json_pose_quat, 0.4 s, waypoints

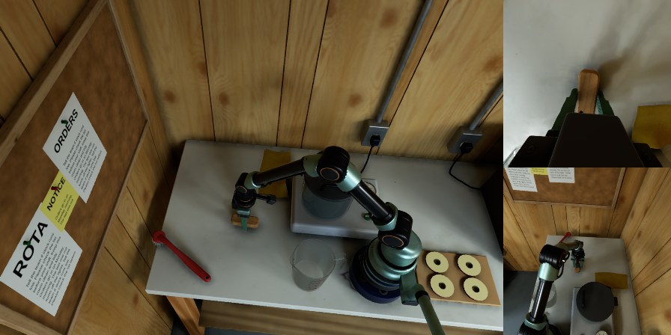R 434 -136 24, 0 0 -100, -6 -100 0, 35. Camera 365 428 1112, 5 -59 -81, -99 -10 1
{"arm": {"position": [0.434, -0.136, 0.024], "rotation": [0.000, -0.999, 0.032, 0.000], "gripper": 0.035}}

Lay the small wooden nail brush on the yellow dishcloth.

{"arm": {"position": [0.430, -0.147, 0.085], "rotation": [0.001, -0.998, 0.070, 0.005], "gripper": 0.025}}
